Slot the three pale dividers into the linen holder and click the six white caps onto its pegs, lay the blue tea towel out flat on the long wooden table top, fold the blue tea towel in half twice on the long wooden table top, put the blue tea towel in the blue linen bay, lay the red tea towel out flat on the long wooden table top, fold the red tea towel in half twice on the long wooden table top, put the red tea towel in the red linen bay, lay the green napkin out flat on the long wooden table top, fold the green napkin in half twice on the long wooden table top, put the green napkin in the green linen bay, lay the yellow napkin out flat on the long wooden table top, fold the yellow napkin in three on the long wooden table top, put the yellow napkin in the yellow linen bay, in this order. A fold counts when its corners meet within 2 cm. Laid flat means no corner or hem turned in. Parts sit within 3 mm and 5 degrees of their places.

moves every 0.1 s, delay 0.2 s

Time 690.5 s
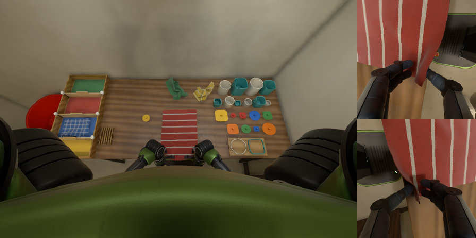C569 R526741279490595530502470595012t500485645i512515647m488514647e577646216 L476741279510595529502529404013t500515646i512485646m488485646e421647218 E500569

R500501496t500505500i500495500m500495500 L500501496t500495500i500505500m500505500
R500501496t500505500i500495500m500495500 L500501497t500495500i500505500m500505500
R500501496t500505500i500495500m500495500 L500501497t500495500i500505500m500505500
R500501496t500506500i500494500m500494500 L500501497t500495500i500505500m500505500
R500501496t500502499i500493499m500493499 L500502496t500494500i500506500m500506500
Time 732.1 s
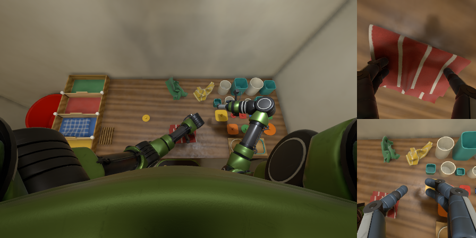C569 R568684341481583553598510519034t500474645i512525647m488525647e553654240 L509742312500600500404500473110t500564646i512437646m488437646e466650265 E500569

L503499507501514500500
L503498506501513500500
L503499505501511500500
L502499503500508500500
hold
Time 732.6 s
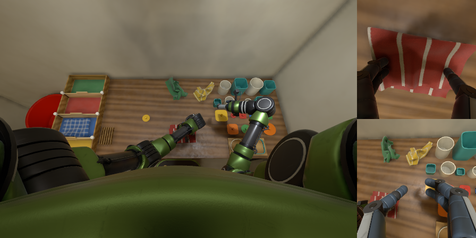C569 R568684341481583553598510519034t500474645i512525647m488525647e553654240 L510742315499600500400500491110t500564646i512437646m488437646e467650266 E500569

hold
hold
hold
L499500500500500499500
hold
L499500500500501499500
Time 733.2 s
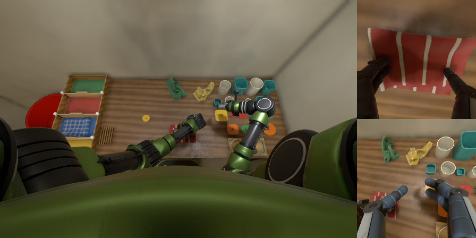C569 R568684341481583553598510519034t500474645i512525647m488525647e553654240 L511742315499600500400499497110t500564646i512437646m488437646e468650266 E500569

hold
L499500500500502499500
L499500501500503499500
L499500501500504499500
L499499502501504500500
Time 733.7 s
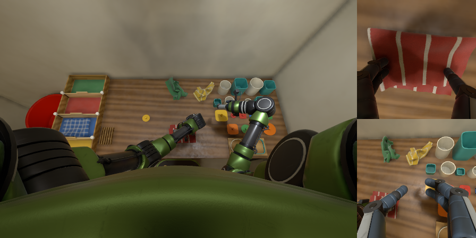C569 R568684341481583553598510519034t500474645i512525647m488525647e553654240 L511742316501600500400501498110t500564646i512437646m488437646e468650266 E500569

L500500501501504500500
L500500501
L500500500500502500500
hold
L499499500500501500500
